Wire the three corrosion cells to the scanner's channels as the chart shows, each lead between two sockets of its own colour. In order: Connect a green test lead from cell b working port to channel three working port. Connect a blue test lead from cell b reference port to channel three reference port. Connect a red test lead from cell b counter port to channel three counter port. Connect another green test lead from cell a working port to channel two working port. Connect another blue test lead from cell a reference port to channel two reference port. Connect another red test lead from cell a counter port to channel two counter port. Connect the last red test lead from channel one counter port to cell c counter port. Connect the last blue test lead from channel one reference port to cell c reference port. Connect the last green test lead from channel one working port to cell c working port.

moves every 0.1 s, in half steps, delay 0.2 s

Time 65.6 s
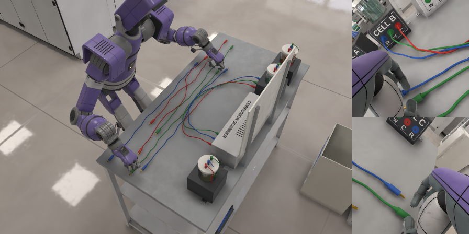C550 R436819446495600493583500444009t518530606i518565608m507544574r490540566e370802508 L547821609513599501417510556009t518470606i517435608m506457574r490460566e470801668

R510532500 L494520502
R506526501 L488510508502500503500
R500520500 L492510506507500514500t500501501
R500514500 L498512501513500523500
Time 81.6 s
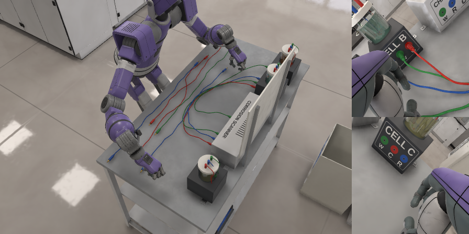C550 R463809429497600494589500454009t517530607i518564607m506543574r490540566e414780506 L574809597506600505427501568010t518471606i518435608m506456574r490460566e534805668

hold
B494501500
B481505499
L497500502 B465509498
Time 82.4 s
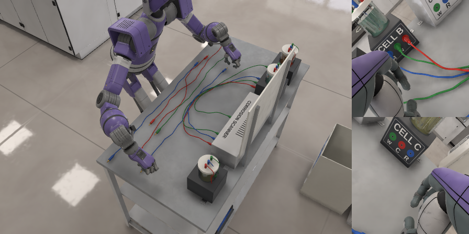C550 R454809439496600493588500453009t517530607i518564607m506543574r490540566e405780516 L565809606506600506427500568010t518471606i518435608m506456574r490460566e525805677

B488503499
hold
hold
hold
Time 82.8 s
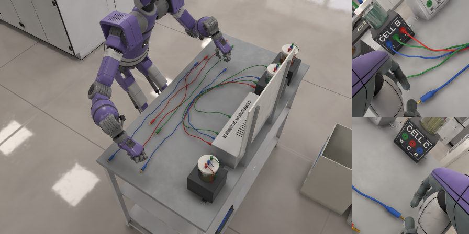C550 R443808450497600493588499453009t517530607i518564607m506543574r490540566e395780527 L555809617506600505427501568010t518471606i518435608m506456574r490460566e517805688

hold
hold
hold
hold
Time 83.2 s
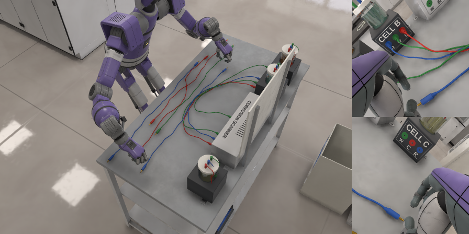C550 R444809449496600493588500453009t517530607i518564607m506543574r490540566e396780526 L556809616506600506427500568010t518471606i518435608m506456574r490460566e517805687

R508516502 L501518494
R516536501 L502536489
R521554502 L505552482
R523560501 L505560479500500500500
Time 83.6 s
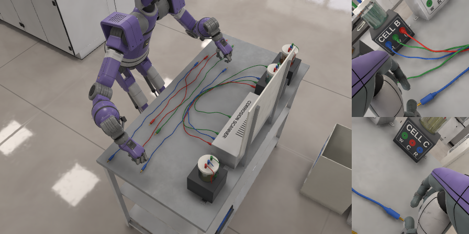C550 R445810449496600493588500453009t517530607i518564607m506543574r490540566e396780526 L556810615506600506427500568010t518471606i518435608m506456574r490460566e516805687

R519562504 L503560483
R513550501 L502550489
R507538500 L501538494
R504526499 L501526497
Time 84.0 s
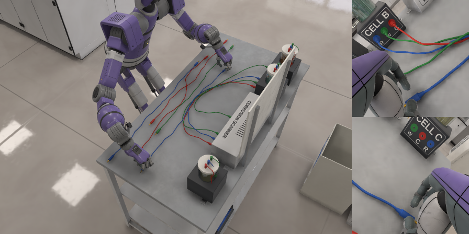C550 R449822450496600493588500453009t517530607i518564607m506543574r490540566e400785528 L557822611505600506427500568010t518471606i518435608m506456574r490460566e512808687

R503514501 L500514500
Ri500501501
R500508500
Rt500499500
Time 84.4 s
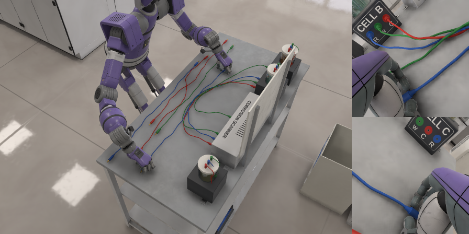C550 R450827450497600493588500453009t517530606i518564607m506543574r490540566e401786529 L558827611506600505427501568009t518470606i518436607m506456574r490460566e510809688

Rt500503500i500499501 Lt500498500i500502501
R501508502501498502500t500505500i500496501 Lt499495500i500504501
hold
R498506501i500496501 L498506501t500497501i500504501
R497504502i500496501 L498502501i500504501
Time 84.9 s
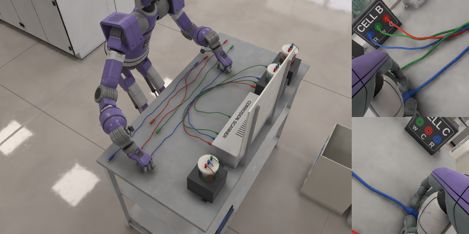C550 R451827449497600493589500454005t517533606i518562607m506543574r490540566e401786529 L558827611506600505427501568005t517467606i518438607m506456574r490460566e509809688

R497500502t500501500i500496501 L498500501t500499500i500504501
R499496503t500498500i500500501 L497496499i500499501
R502484506t501507496i501494496m500500499r500500499 L494486499t501494496i501506496m500500499r500500499
R505470514t502515491i503486491m500500497r500500497 L495474496t502486491i503514491m500500497r500500497
